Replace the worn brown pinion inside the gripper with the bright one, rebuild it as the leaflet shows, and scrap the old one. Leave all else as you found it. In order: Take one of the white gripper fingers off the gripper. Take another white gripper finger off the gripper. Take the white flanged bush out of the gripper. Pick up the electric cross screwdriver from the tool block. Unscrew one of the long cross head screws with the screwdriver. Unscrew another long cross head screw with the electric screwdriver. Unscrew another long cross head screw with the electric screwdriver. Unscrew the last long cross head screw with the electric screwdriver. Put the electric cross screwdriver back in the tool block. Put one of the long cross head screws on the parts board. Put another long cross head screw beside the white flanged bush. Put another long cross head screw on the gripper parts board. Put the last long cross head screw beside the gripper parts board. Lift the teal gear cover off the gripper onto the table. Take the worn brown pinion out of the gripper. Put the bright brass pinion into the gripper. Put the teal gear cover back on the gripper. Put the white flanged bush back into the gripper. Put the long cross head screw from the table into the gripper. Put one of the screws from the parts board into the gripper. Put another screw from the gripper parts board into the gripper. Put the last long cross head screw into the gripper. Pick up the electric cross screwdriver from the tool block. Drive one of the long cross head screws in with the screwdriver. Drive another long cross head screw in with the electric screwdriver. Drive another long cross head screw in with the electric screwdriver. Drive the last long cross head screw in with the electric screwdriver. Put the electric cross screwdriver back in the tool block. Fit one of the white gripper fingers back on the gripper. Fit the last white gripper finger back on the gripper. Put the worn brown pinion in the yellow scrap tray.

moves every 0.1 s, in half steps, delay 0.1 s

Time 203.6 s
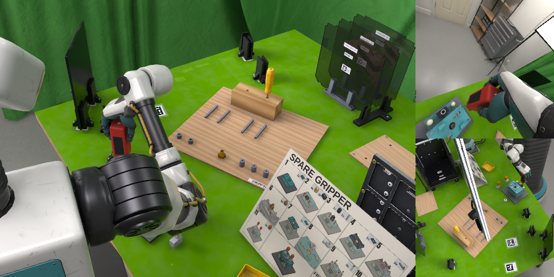C541 R446700482500600500405500532036t510522624i520571626m504574626r488562621l472567609e490689410

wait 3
Rt505539485r500501500
hold
hold
Ri500475492r500499500
hold
hold
Rt510539485r500501500
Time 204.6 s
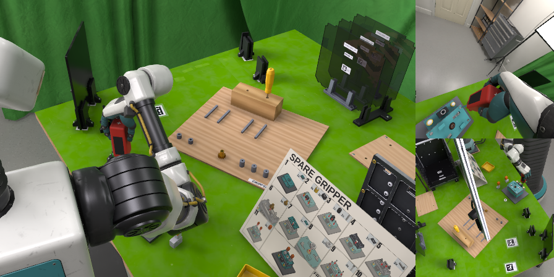C541 R446700482500600500405500532036t509522624i520571626m504575626r487562621l472567609e490689410

R499496498
R499498498
R499500496i500476492r501500500
hold
R499498496
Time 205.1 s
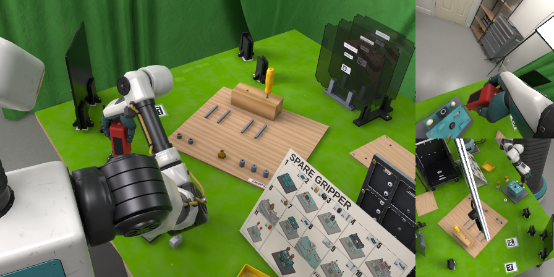C541 R446701482500600500405500532036t512522624i520572626m504574626r488562621l472567609e490689410

R499498498
R499500498
hold
R497498497
R497498497
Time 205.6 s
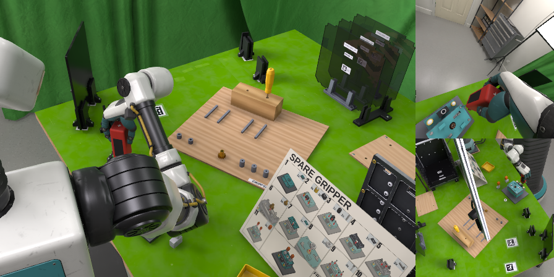C541 R446702482500600500405500532036t513522624i521572626m504574626r488562621l472567609e490689410

R497498497
R499498498
R499498498
R499500496
hold
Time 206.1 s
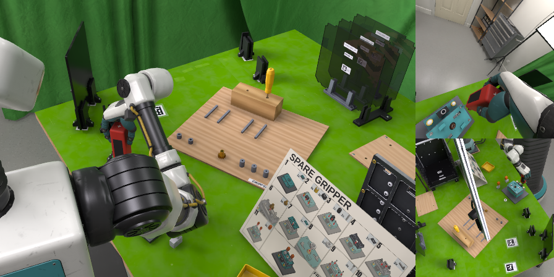C541 R446703482500600500405500532036t513522624i521572626m504574626r488562621l472567609e490690409

R499494498
hold
hold
hold
hold
R497494497
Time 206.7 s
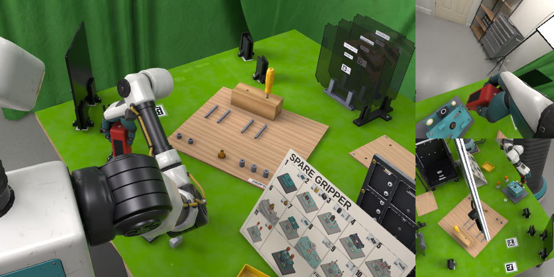C541 R446703482500600500405500532036t513522624i521572626m504574626r488562621l472567609e490689410

R497496497
hold
R499498496
hold
hold
R499498498
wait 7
R498496499
hold
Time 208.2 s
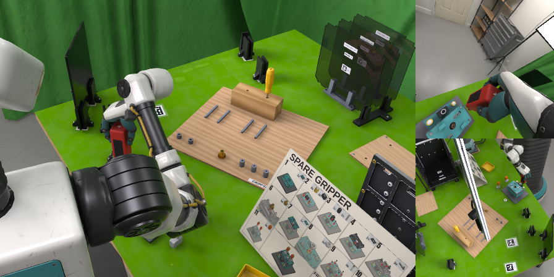C541 R446703482500600500405500532036t513522624i521572626m504574626r488562621l472567609e490690409

hold
R499496496
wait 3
R499494498
R499492498
R499490498
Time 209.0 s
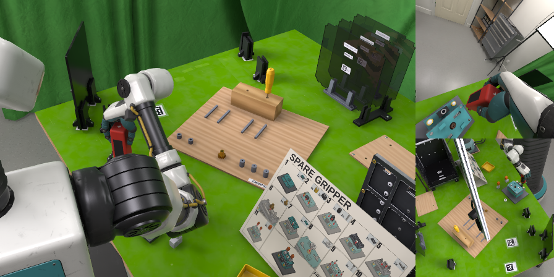C541 R446703482500600500405500532036t513522624i521572626m504574626r488562621l472567609e490690409

R497488497
hold
hold
R499494498
hold
R499494498
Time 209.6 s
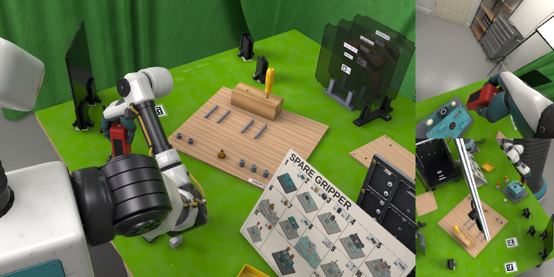C541 R446702482500600500405500532036t513522624i521572626m504574626r488562621l472567609e490689410

hold
hold
hold
hold
hold
hold
R499494496
hold
hold
R499494496
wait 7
R500496500498500501500
hold
hold
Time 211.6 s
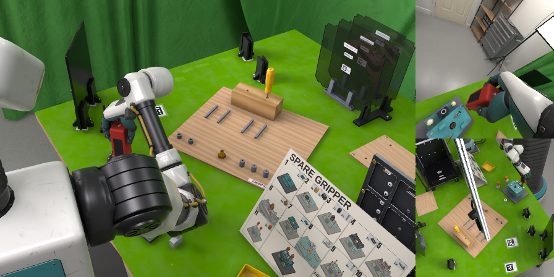C541 R446702482500600499405500532036t513522624i521572626m504574626r488562621l472567609e490689410

R496494499499500498500
hold
hold
hold
hold
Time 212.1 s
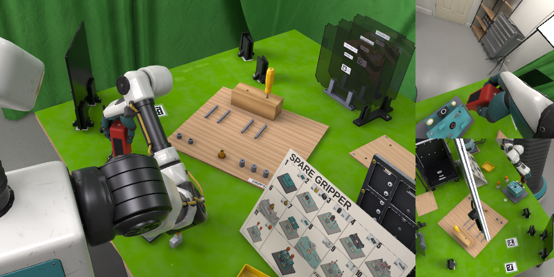C541 R446702483501600498405501532036t513522624i521572626m504574626r488562621l472567609e489689411

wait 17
R498494499
hold
hold
hold
hold
hold
hold
hold
R499496496
R499498496
R499500496
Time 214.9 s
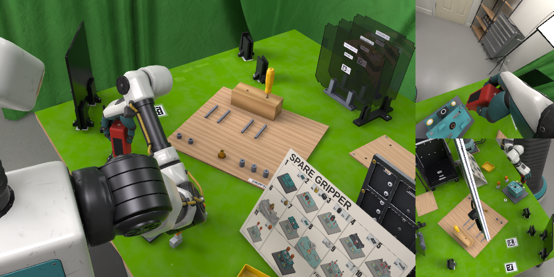C541 R446702483501600498405501533036t513522624i521572626m504574626r488562621l472567609e489689411

R499500498
hold
R497498497
R497498497
R499500496
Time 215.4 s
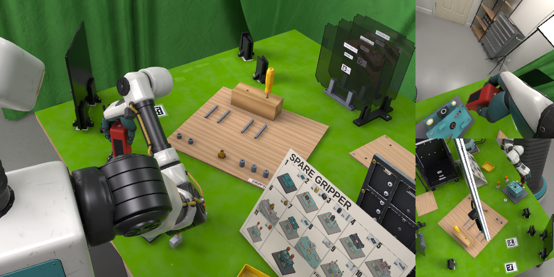C541 R446703483501600498405501533036t513522624i521572626m504574626r488562621l472567609e489689410

R499500498
hold
hold
R499494498
hold
hold
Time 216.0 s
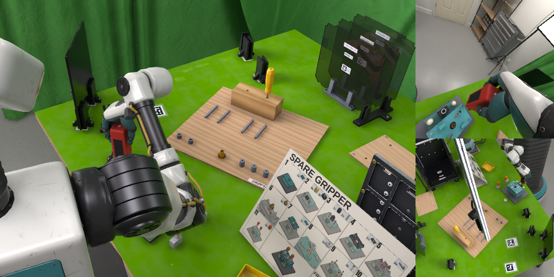C541 R446703483501600498405501533036t513522624i521572626m504574626r488562621l472567609e489689410

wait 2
R497498497
R497500497
R499502496
R499504498
hold
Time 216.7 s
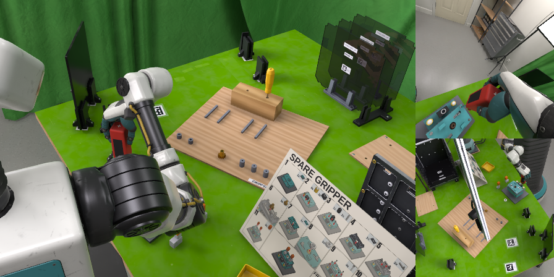C541 R446703483501600499405501533036t513522624i521572626m504574626r488562621l472567609e489689410

hold
hold
hold
R499504496
hold
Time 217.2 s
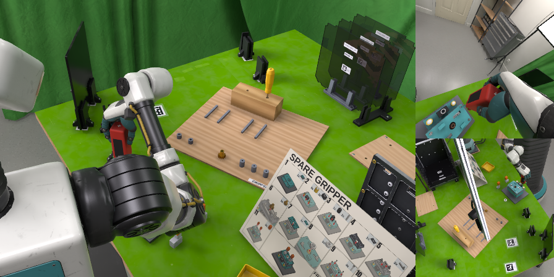C541 R446703483501600499405501533036t513522624i521572626m504574626r488562621l472567609e489689410

hold
hold
hold
hold
hold
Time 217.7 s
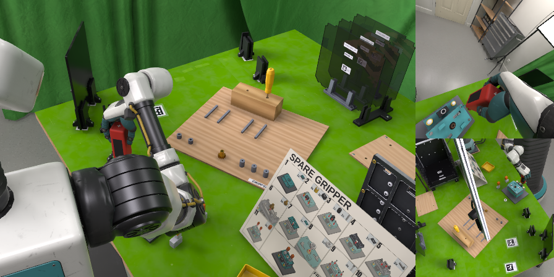C541 R446703483501600499405501533036t513522624i521572626m504574626r488562621l472567609e489689410

hold
hold
hold
hold
R499504498
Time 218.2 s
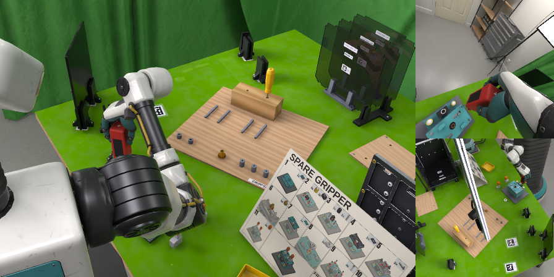C541 R446703483501600499405501533036t513522624i521572626m504574626r488562621l472567609e489689410

hold
hold
hold
hold
hold
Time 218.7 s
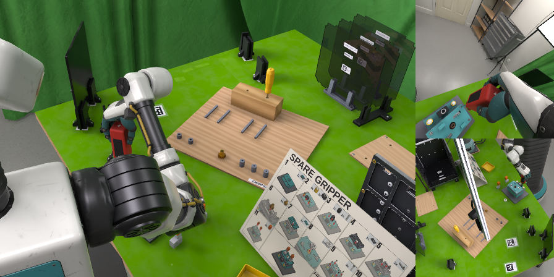C541 R446703483501600499405501533036t513522624i521572626m504574626r488562621l472567609e489689410

hold
hold
hold
hold
R499506498
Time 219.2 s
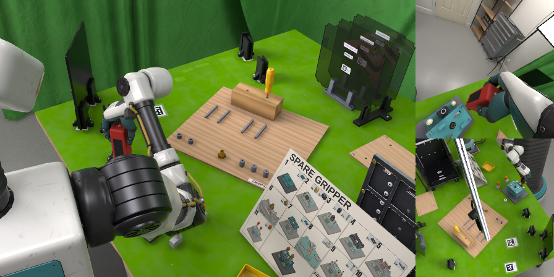C541 R446703483501600499405501533036t513522624i521572626m504574626r488562621l472567609e489689410

hold
R499504496
hold
hold
hold
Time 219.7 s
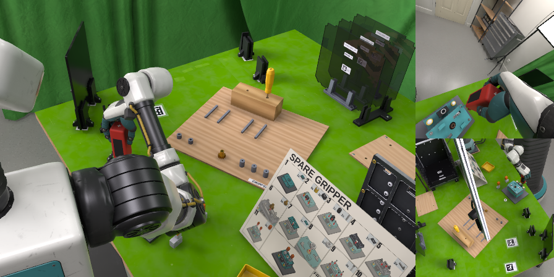C541 R446703483501600499405501533036t513522624i521572626m504574626r488562621l472567609e489689410

hold
hold
hold
hold
R499504498
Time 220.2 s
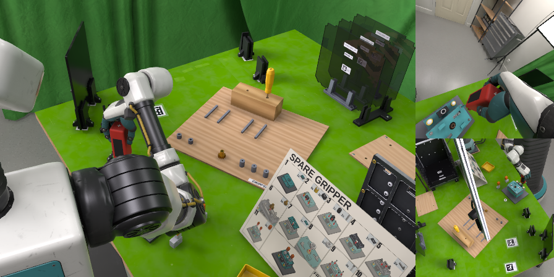C541 R446703483501600499405501533036t513522624i521572626m504574626r488562621l472567609e489689410

hold
hold
hold
hold
hold
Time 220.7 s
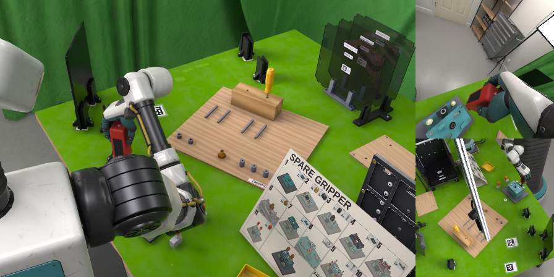C541 R446703483501600499405501533036t513522624i521572626m504574626r488562621l472567609e489689410

hold
hold
hold
R499504498
hold
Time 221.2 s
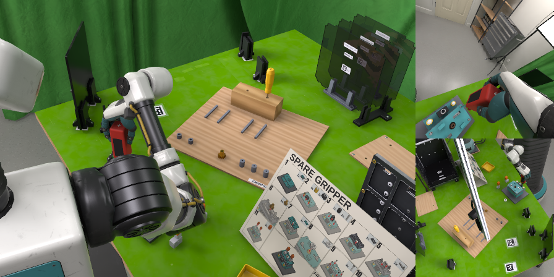C541 R446703483501600499405501533036t513522624i521572626m504574626r488562621l472567609e489689410

hold
hold
hold
hold
hold
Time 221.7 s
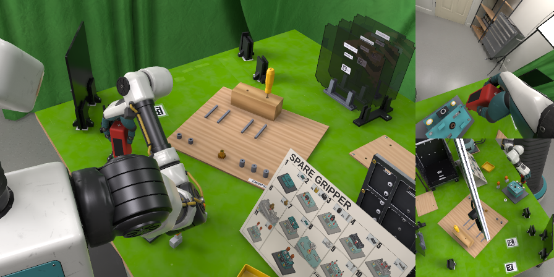C541 R446702483501600499405501533036t513522624i521572626m504574626r488562621l472567609e489689411

hold
hold
R499504496
hold
hold
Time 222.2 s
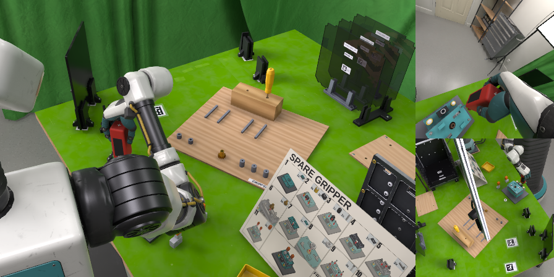C541 R446702483501600499405501533036t513522624i521572626m504574626r488562621l472567609e489689411

hold
hold
hold
hold
hold
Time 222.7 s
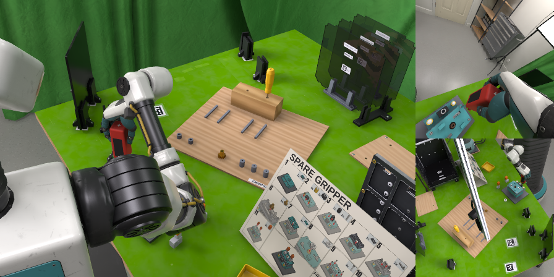C541 R446702483501600499405501533036t513522624i521572626m504574626r488562621l472567609e489689410

R499506498
hold
R499504498
hold
hold
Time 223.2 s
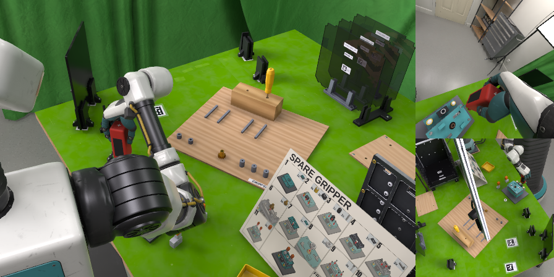C541 R446702483501600499405501533036t513522624i521572626m504574626r488562621l472567609e489689411

hold
hold
hold
hold
hold
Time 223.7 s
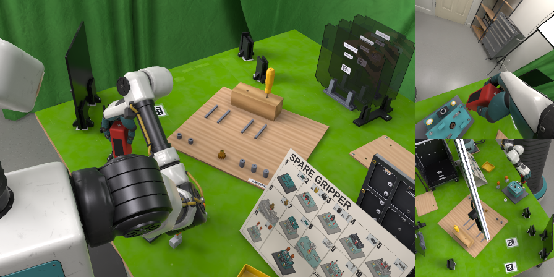C541 R446702483501600499405501533036t513522624i521572626m504574626r488562621l472567609e489689411

hold
hold
hold
hold
hold
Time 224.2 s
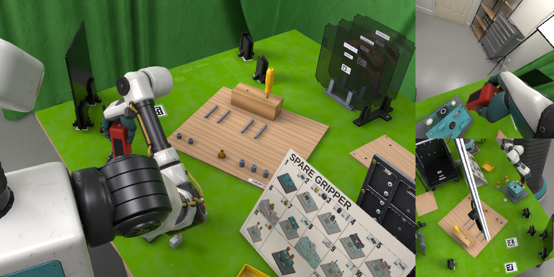C541 R446702483501600499405501533036t513522624i521572626m504574626r488562621l472567609e489689411

hold
hold
R499500496
R499494496
R499492498
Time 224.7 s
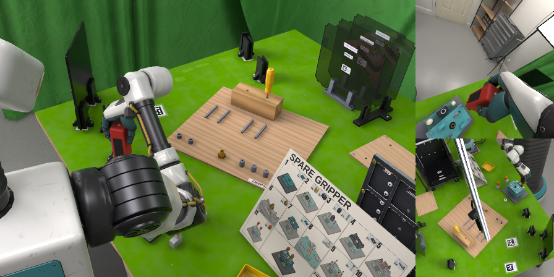C541 R446702483501600499405501533036t513522624i521572626m504574626r488562621l472567609e489689411

hold
R498492499
hold
hold
R498494499
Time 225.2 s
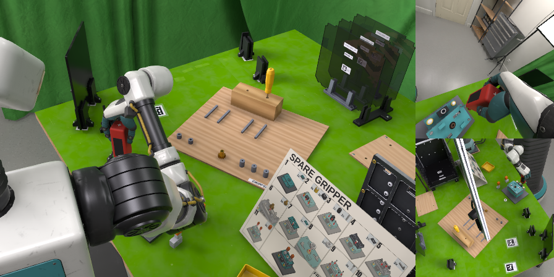C541 R446702483501600498405501532036t513522624i521572626m504574626r488562621l472567609e489689411

hold
hold
hold
hold
hold
R499496496
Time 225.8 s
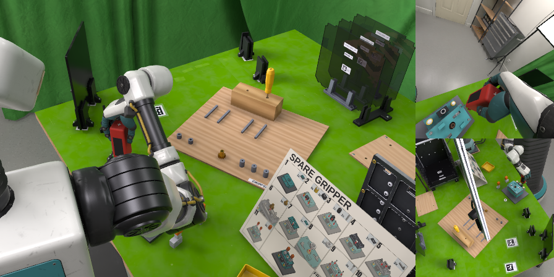C541 R446702483501600498405501533036t513522624i521572626m504574626r488562621l472567609e489689411

R499498496
R499500496
hold
R499500496
hold
hold
R499498498
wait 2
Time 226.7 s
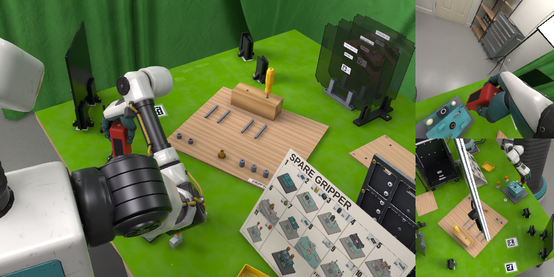C541 R446702483501600498405501533036t513522624i521572626m504574626r488562621l472567609e489689411

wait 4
R497496497
hold
R498492499
hold
hold
R499492496
hold
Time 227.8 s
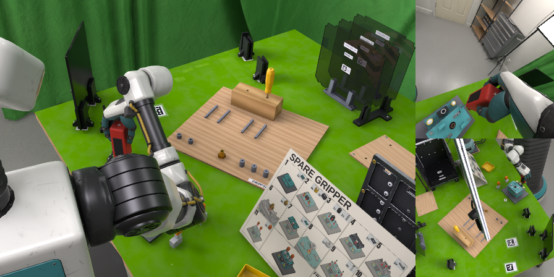C541 R446702483501600498405501532036t513522624i521572626m504574626r488562621l472567609e489689411

hold
hold
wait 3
R499494496
R499496496
R499498496
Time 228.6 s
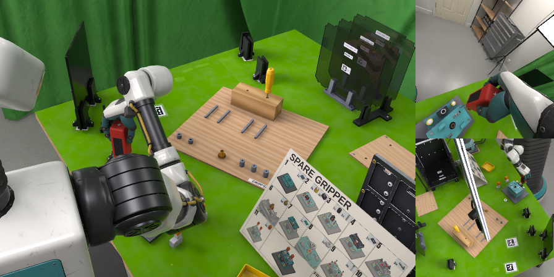C541 R446702483501600498405501533036t513522624i521572626m504574626r488562621l472567609e489689411

hold
R499498496
R499500496
hold
hold
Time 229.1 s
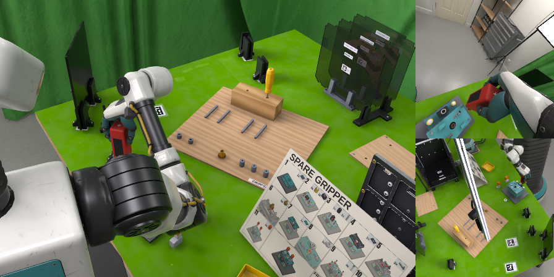C541 R446702483501600499405501533036t513522624i521572626m504574626r488562621l472567609e489689410

hold
hold
R499498498
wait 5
R499496498
R499494498
hold
R499492496
hold
R497492497
hold
hold
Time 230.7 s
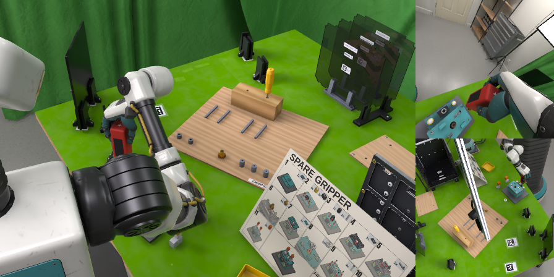C541 R446702483501600498405501533036t513522624i521572626m504574626r488562621l472567609e490689410

R497494497
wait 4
R497496497
R497498497
R499498496
R499498496
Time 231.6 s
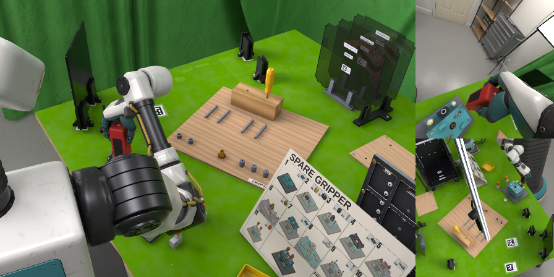C541 R446702483501600498405501533036t513522624i521572626m504574626r488562621l472567609e489689410

R499500496
hold
hold
R499498498
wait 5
R499496496
hold
hold
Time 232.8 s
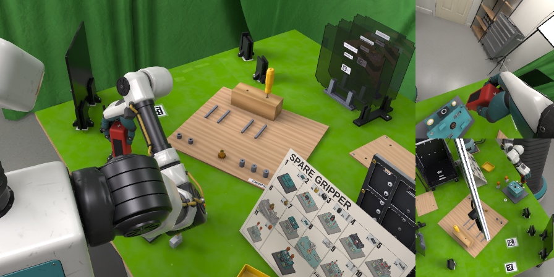C541 R446702482501600498405501532036t513522624i521572626m504574626r488562621l472567609e489689410

R499494498
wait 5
R499492496
R499490496
R499488496
hold
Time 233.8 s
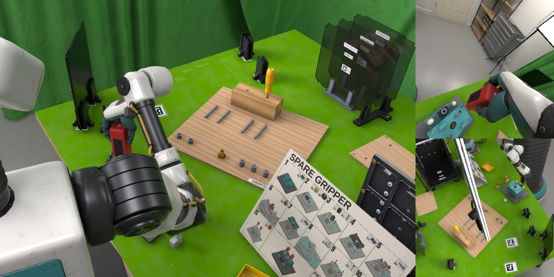C541 R446702482501600498405501533036t513522624i521572626m504574626r488562621l472567609e490689410

hold
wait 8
R498494499
hold
hold
R498494499
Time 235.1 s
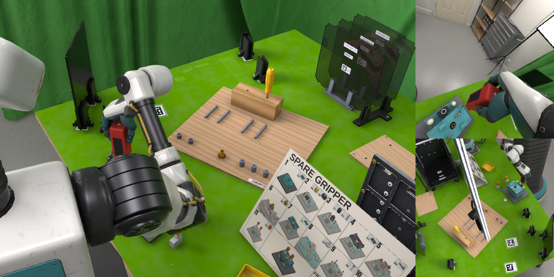C541 R446701483501600498405501532036t513522624i521572626m504574626r488562621l472567609e489689411

hold
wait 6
R497496497
R497498497
R499500496
R499500498
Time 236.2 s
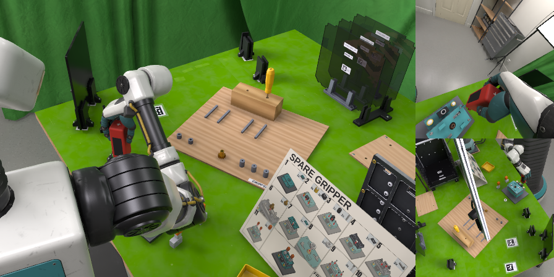C541 R446702483501600498405501533036t513522624i521572626m504574626r488562621l472567609e489689411

R499500498
hold
R499498496
hold
hold
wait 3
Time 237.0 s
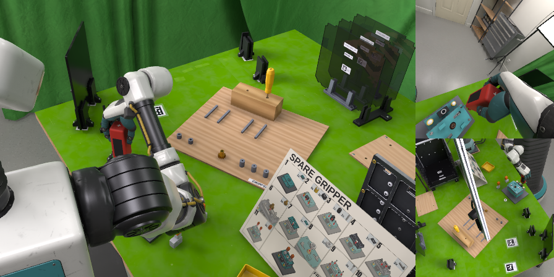C541 R446702483501600498405501533036t513522624i521572626m504574626r488562621l472567609e489689410

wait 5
R497500497
R497502497
R499504498
R499504498
hold
R497506497
hold
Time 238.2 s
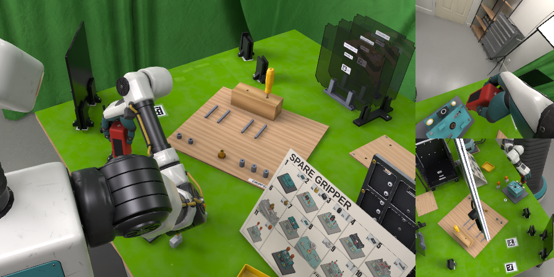C541 R446702483501600499405501533036t513522624i521572626m504574626r488562621l472567609e489689410

hold
R499506498
hold
hold
R499506496
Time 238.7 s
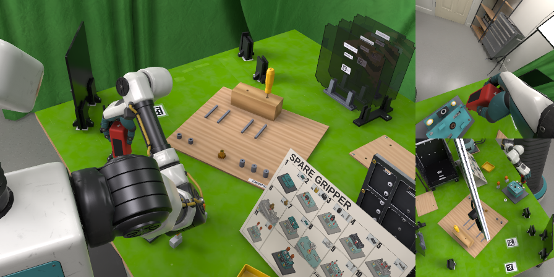C541 R446702483501600499405501533036t513522624i521572626m504574626r488562621l472567609e489689410

hold
hold
hold
hold
hold
